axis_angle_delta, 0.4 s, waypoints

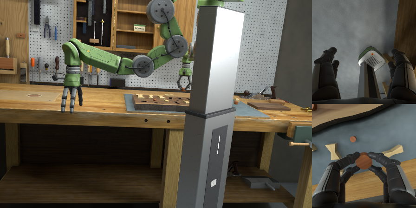R 461 -558 966, 0 -1 -100, 84 54 0, 18, tips 19 -16 147, 18 17 146, -18 18 146, -18 -18 146. L 311 478 983, -1 0 -100, 65 -76 0, 126, tips 18 74 147, 18 -74 147, -18 -74 147, -18 74 147. Base. Camera -830 1227 1315, 64 -74 -22, -74 -67 8

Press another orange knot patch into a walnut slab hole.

right position: -14.6 0.3 0.3; rotation: 0.03 0.06 -1.00 6.2; gripper: 0.2; thumb: -0.1 0.9 -0.3; index: 0.0 -1.2 -0.4; middle: 0.0 -1.3 -0.4; ring: 0.0 1.2 -0.4
left position: -0.1 0.0 0.0; rotation: -0.43 -0.90 -0.02 0.1
base: 0.0 0.0 0.0
